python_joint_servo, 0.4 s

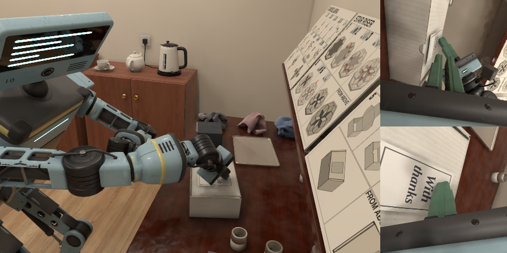R joints 123 -5 -85 34 107 -54 -109, 729 102 96, 28 61 -74, 53 55 65, 0. L joints 89 19 -70 120 -21 -105 -19, 578 85 126, 96 21 -21, 20 5 98, 6. Torso joints 280. Base. Camera 783 -741 669, -19 88 -43, 97 22 4
right.servo_j([2.147, -0.085, -1.491, 0.595, 1.859, -0.946, -1.900])
right.gripper.move(0.000)
left.servo_j([1.547, 0.330, -1.225, 2.095, -0.364, -1.838, -0.329])
left.gripper.move(0.006)
torso.move(0.280)
base.move(0.000, 0.000, 0.000)

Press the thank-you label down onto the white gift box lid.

right.servo_j([2.163, -0.026, -1.508, 0.722, 1.832, -0.939, -1.812])
left.gripper.move(0.008)
